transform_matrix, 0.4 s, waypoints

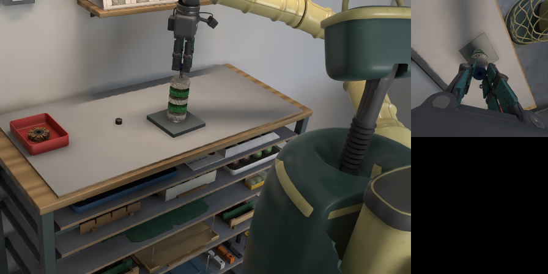R 671 64 209, 0 0 -100, -83 56 0, 25. Camera -475 659 756, 73 -45 -52, -46 -88 12
matrix: -0.564 -0.826 0.001 0.671 -0.826 0.564 -0.002 0.064 0.001 -0.002 -1.000 0.209; gripper: 0.025

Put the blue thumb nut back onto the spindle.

matrix: -0.564 -0.826 0.001 0.671 -0.826 0.564 -0.002 0.064 0.001 -0.002 -1.000 0.205; gripper: 0.000
